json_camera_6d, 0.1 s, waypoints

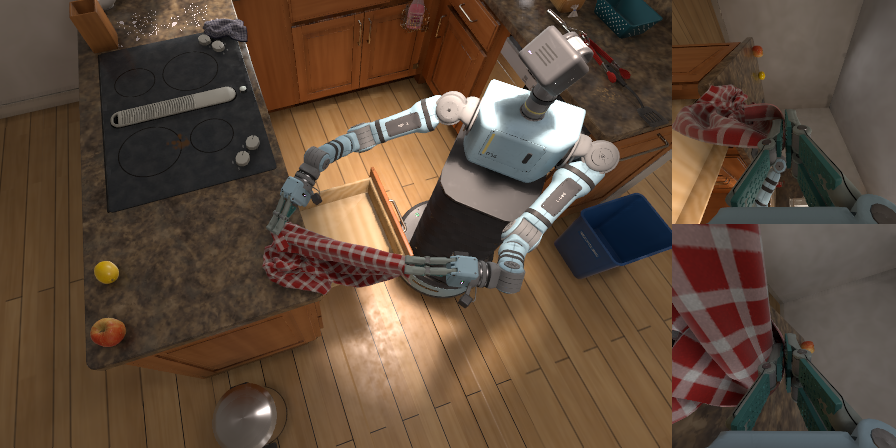R -171 11 1047, -50 86 -8, -42 -32 -85, 2. L 182 102 886, -99 -11 6, 0 -47 -88, 2. Camera 1970, 0 -44 -90
{"right": {"position": [-0.171, 0.011, 1.047], "rotation": [0.761, 0.389, -0.519, -0.416, -0.322, -0.851], "gripper": 0.002}, "left": {"position": [0.182, 0.102, 0.886], "rotation": [-0.122, 0.876, -0.467, -0.003, -0.471, -0.882], "gripper": 0.002}}

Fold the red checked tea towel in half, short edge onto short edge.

{"right": {"position": [-0.171, 0.011, 1.047], "rotation": [0.761, 0.391, -0.518, -0.415, -0.321, -0.851], "gripper": 0.000}, "left": {"position": [0.182, 0.101, 0.886], "rotation": [-0.122, 0.876, -0.466, -0.003, -0.470, -0.883], "gripper": 0.000}}
